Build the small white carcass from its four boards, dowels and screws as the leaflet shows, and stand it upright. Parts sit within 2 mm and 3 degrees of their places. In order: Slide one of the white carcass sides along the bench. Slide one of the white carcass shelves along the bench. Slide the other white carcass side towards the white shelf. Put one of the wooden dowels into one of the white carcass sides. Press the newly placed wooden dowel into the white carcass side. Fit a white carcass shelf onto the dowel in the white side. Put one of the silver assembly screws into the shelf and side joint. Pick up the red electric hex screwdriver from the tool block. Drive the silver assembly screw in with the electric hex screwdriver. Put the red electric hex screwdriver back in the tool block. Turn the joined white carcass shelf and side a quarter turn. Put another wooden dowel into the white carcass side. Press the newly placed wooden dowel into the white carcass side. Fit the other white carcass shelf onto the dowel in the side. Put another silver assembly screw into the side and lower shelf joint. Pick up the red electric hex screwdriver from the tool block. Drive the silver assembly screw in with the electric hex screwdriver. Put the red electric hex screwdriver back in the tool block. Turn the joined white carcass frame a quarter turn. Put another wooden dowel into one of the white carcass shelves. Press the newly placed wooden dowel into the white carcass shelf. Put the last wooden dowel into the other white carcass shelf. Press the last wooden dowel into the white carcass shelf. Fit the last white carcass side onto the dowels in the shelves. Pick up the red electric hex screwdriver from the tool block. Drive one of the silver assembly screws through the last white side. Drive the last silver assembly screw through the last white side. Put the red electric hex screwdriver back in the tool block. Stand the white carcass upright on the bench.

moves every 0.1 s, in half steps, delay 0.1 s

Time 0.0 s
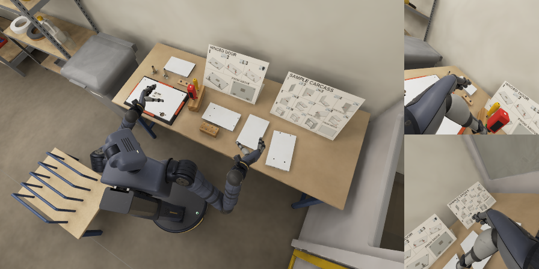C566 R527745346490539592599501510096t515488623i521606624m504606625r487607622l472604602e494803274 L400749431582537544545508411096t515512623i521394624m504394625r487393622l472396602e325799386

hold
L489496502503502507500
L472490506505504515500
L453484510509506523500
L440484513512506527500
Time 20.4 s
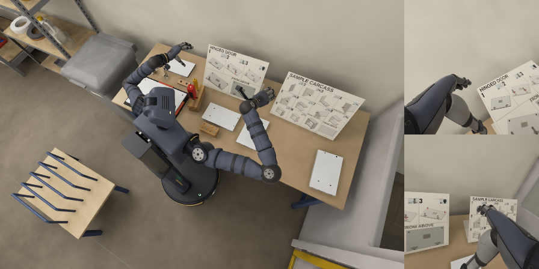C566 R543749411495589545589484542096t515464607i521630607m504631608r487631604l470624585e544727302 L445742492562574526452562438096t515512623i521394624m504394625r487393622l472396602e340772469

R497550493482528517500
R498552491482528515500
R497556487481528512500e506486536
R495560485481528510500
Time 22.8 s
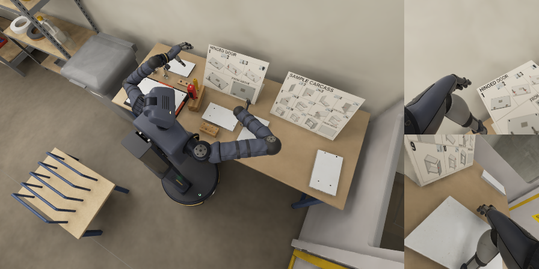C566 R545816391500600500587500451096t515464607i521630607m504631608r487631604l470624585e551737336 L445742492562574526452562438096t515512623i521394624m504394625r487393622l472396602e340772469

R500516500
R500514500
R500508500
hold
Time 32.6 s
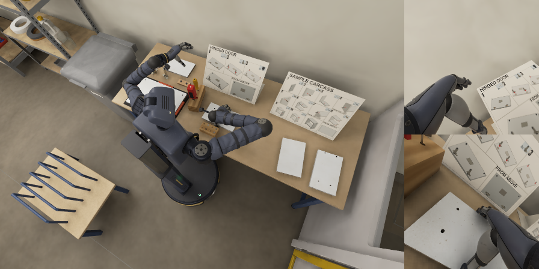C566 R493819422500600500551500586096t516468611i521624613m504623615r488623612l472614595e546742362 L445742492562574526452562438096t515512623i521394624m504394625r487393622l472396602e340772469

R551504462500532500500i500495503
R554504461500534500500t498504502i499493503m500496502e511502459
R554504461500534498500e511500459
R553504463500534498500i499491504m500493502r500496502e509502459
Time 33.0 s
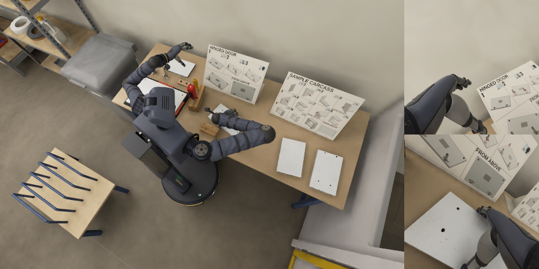C566 R503819415499600500570501572096t516471613i521625612m504625614r488624611l472614595e549743352 L445742492562574526452562438096t515512623i521394624m504394625r487393622l472396602e340772469

R553504463500534500500t497504502i500491505m500493503e507504459
R554504461500534498500e507502457
R554504461498534498500t497505503i500490506m500493503r500495502
R554504461498534500500
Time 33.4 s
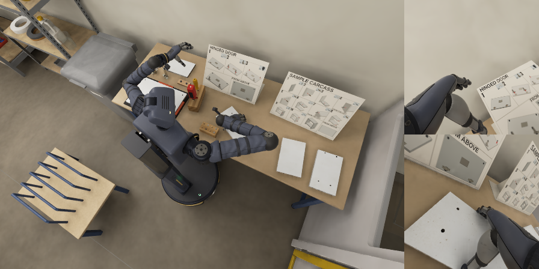C566 R515819407499600501585500552096t516470613i522624612m504624615r488624611l472614595e551743343 L445742492562574526452562438096t515512623i521394624m504394625r487393622l472396602e340772469

R554506461500534500500t498508504i499490505m500493502
R554506461500534498500
R554506459498536500500t498509505i499489505m500492503r500497501e502496462
R554506461498536500500
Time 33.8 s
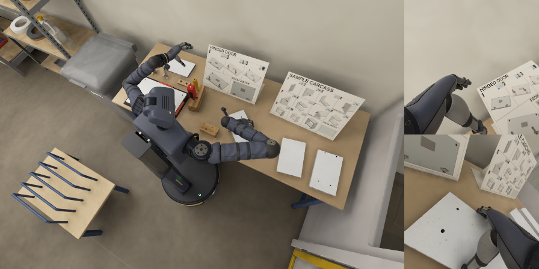C566 R526819399500600501596500530096t516470612i521624613m504623615r488623612l472614595e551744333 L445742492562574526452562438096t515512623i521394624m504394625r487393622l472396602e340772469

R554506461498534500500t497511505i499488505
R556506459498534500500
R556506459500534500500
R554506459500534500500t497509504i500487506m501490503
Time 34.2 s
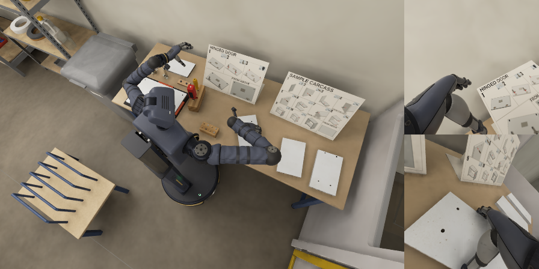C566 R537819391499600500600501504096t516471613i521624612m504623615r488623611l472614595e551743324 L445742492562574526452562438096t515512623i521394624m504394625r487393622l472396602e340772469

R552506458498534498500e496498471
R554506459498534500500e495496474
R554506461498534500500
R549506462498532498500t497507504r499495502
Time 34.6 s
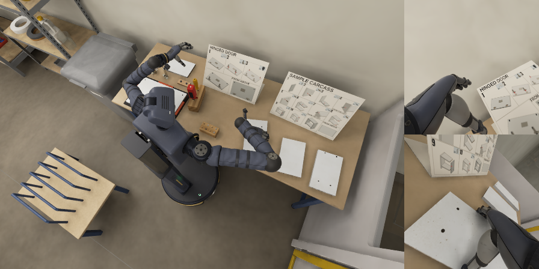C566 R549819382499600501598501479096t515472613i522624612m505624615r488624611l472614595e550743316 L445742492562574526452562438096t515512623i521394624m504394625r487393622l472396602e340772469

R544506467498528500500t498505503i499490505m500492503r500497502
R527506477498518500500t499502501i500497502m500497501r500499501
R510506490t500501500i500501499m500501499r500501499l500501499
Rt500499499i500503498m500503498r500503498l500502498
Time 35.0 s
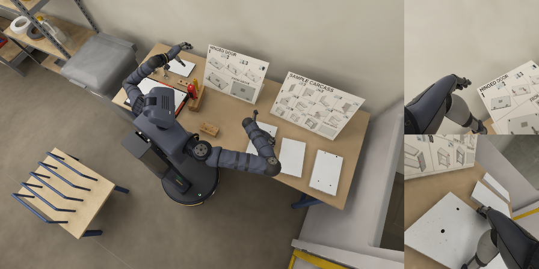C566 R557819376499600501592501461096t516470613i522624612m505623615r488624611l472614595e549743312 L445742492562574526452562438096t515512623i521394624m504394625r487393622l472396602e340772469

Rt500497498i500503497m500503497r500504497l500504497
Rt500497497i500504496m500504496r500505496l499505495
Rt500495494m500505495r500505495l498508491
Rt499496494r500503497l498508491
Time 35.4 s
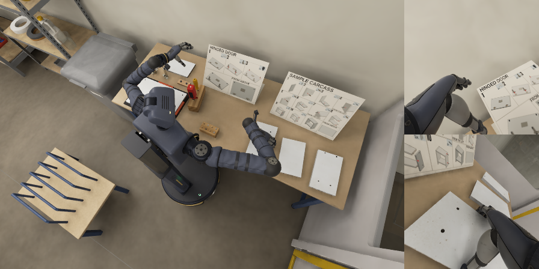C566 R557819376499600500592501461096t516466610i522628609m505627611r488628608l472617592e549743312 L445742492562574526452562438096t515512623i521394624m504394625r487393622l472396602e340772469

R500502500
Ri499500500
Rt500500501m499500500l500501499
hold
Rm500499500
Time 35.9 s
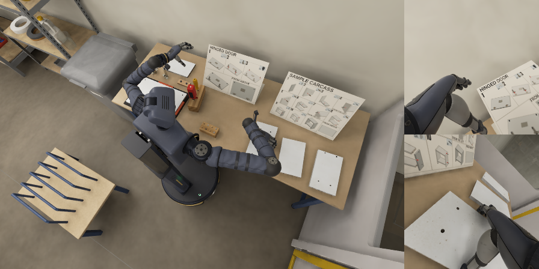C566 R557820376499600500592500461096t515463605i521630607m504631608r488631605l469625583e549743312 L445742492562574526452562438096t515512623i521394624m504394625r487393622l472396602e340772469

Rt501501501
Rt500501500
R500498500t500501500
R500492500
R500484500
R500478500
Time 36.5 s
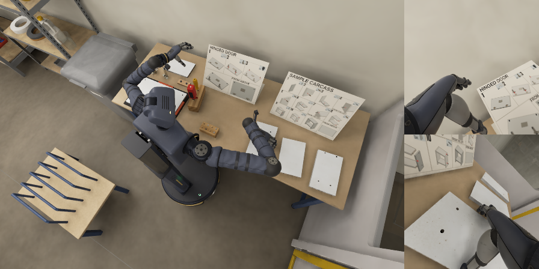C566 R557818376499600500592500461096t515464606i521630607m504630608r488631605l469625583e549743312 L445742492562574526452562438096t515512623i521394624m504394625r487393622l472396602e340772469

R500472500
R500466500
R500462500
R502474500
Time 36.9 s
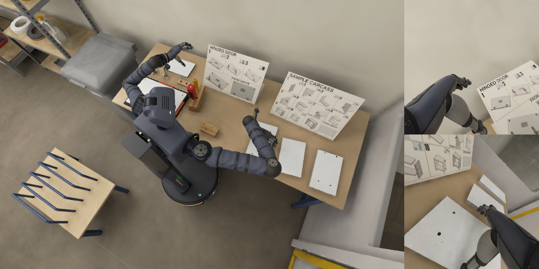C566 R557812376500600500592500461096t515464606i521630607m504630608r488631605l469625583e548742310 L445742492562574526452562438096t515512623i521394624m504394625r487393622l472396602e340772469

R500492500
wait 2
Rt500500501i500499501m500499501
Rt500505505i498494506m499485506r500492504l500499502
Rt502511511i496486512m500442502r499454510l502479517
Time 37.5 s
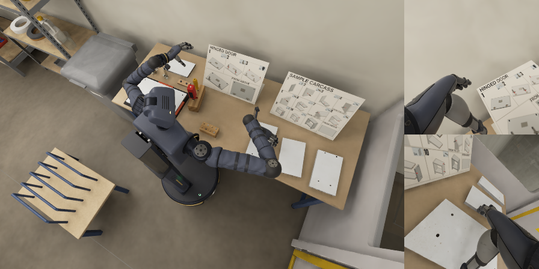C566 R557809376500600500592500461096t515464606i521629607m504630608r488631605l469625583e548741309 L445742492562574526452562438096t515512623i521394624m504394625r487393622l472396602e340772469

Rt502518514i495480514m501422478r501419488l505442519
Rt501518511i496482510m502438462r502426464l509421490
Rt501513506r500459457l507440460
Rt498507503r501489475l505474462
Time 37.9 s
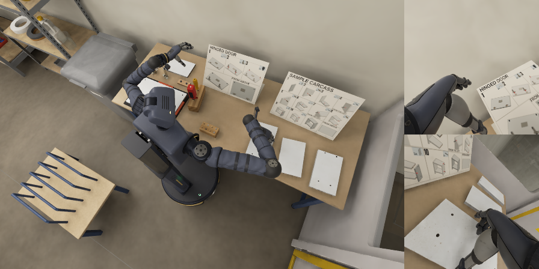C566 R557810376499600500592500461085t517481621i516610622m505551591r489551595l474564601e548741309 L445742492562574526452562438096t515512623i521394624m504394625r487393622l472396602e340772469

Ri500499501m501498494r501498488
Rl501500497
Rr500500498l500500498
Rr500500498l500500498
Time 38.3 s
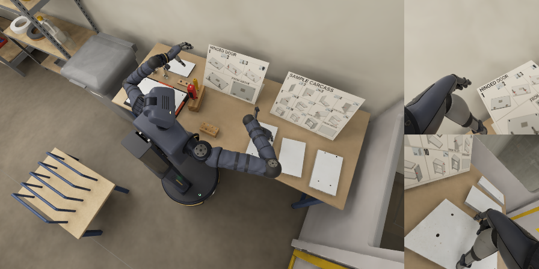C566 R557810376500600500592500461072t515488623i515606623m506544575r490540568l479538563e548741309 L445742492562574526452562438096t515512623i521394624m504394625r487393622l472396602e340772469

hold
Rl500500498
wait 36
R500476500
R500452500e497480493
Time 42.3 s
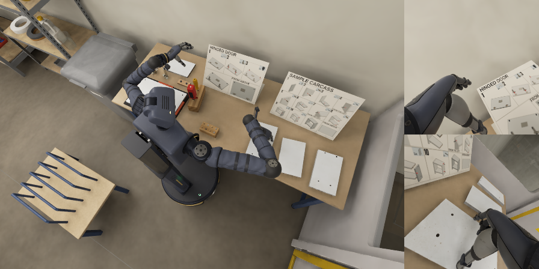C566 R557809376499600500592500461071t515488623i515606624m506544574r490540566l478538560e548741309 L445742492562574526452562438096t515512623i521394624m504394625r487393622l472396602e340772469

R500442500
R500448500
R500470498
hold
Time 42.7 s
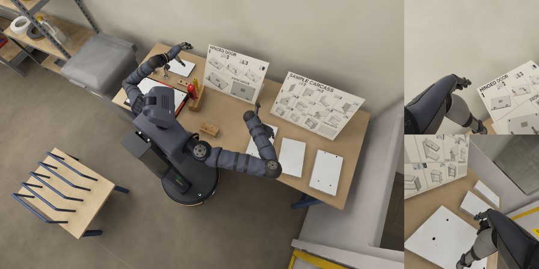C566 R557797376500600500592500461072t515488623i515606624m506544574r490540566l478538560e547737308 L445742492562574526452562438096t515512623i521394624m504394625r487393622l472396602e339772468

R500500500
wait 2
R498500502
R495500503498496502500
R490502508495490505500
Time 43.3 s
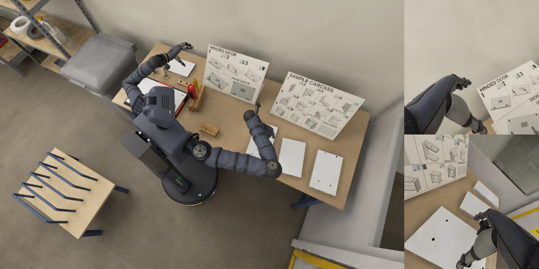C566 R557797376500600500592500461072t515488623i515606624m506544574r490540566l478538560e547737307 L445742492562574526452562438096t515512623i521394624m504394625r487393622l472396602e339772468

R483502513494482509500
R478502516491476512500
R473504519486472515500
R466504523484466517500e507502522
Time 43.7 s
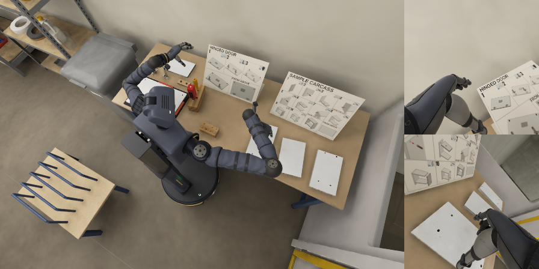C566 R554798378494600494596505473072t515488623i515606624m506544574r490540566l478538560e548737310 L445742492562574526452562438096t515512623i521394624m504394625r487393622l472396602e339772468

R460504526484458519500e507506524
R453504527483452523500e507506526
R447504527482446525500e507508532
R443502528480442526500e508508537
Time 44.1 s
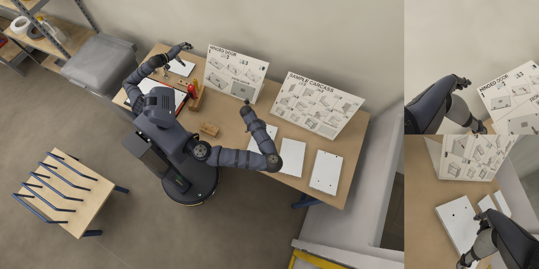C566 R545798383483596478598517502072t515488623i515606624m506544574r490540566l478538560e549737316 L445742492562574526452562438096t515512623i521394624m504394625r487393622l472396602e340772469

R439502527479436528500e508504539
R435500527481430529500e504508540
R430496528483426531500e506510540
R429494525485424531500e502512546
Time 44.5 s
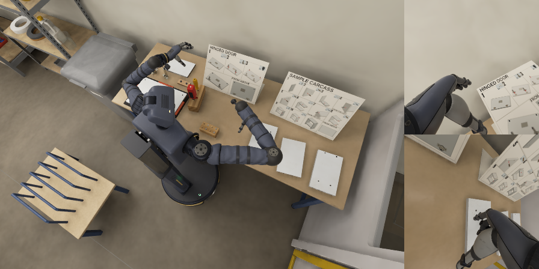C566 R531798388481587455581540543072t515488623i515606624m506544574r490540566l478538560e551739325 L445742492562574526452562438096t515512623i521394624m504394625r487393622l472396602e339772468

R429492525487420532500e502510548
R426492521489416532500e500518547
R426490521493416533500e498520547
R428488519497416534500e497522542
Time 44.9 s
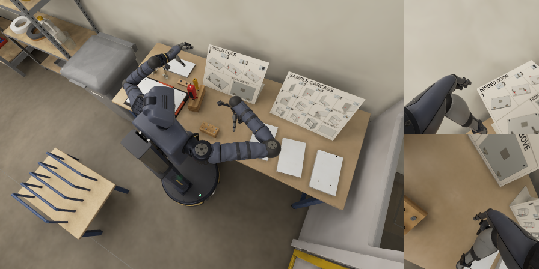C566 R515796393495578438531561573072t515488623i515606624m506544574r490540566l478538560e551742336 L445742492562574526452562438096t515512623i521394624m504394625r487393622l472396602e339771468

R429486517499414534500e494522546
R429484515502414535500e492520545
R431484516505416534500e493522543
R433482514509420533500e488524545
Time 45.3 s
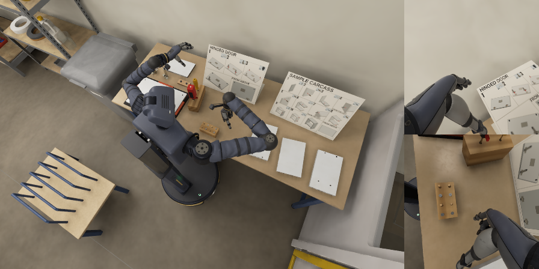C566 R500793397516579441465561571072t515488623i515606624m506544574r490540566l478538560e550746346 L445742492562574526452562438096t515512623i521394624m504394625r487393622l472396602e339771468

R435482514511424533500
R438480513513428534500
R440480511515432532500
R445480508517438532500
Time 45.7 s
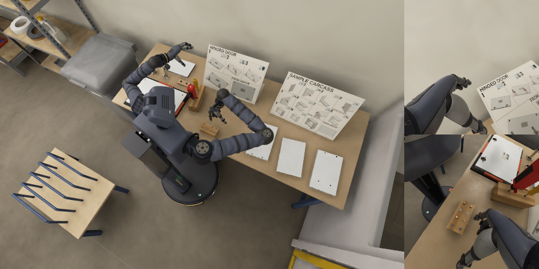C566 R486790401525588461418541540072t515488623i515606624m506544574r490540566l478538560e547751356 L445742492562574526452562438096t515512623i521394624m504394625r487393622l472396602e339771468

R449480507518442531500
R452480506518448529500
R456482505517456524500
R462484504516462522500e489510520
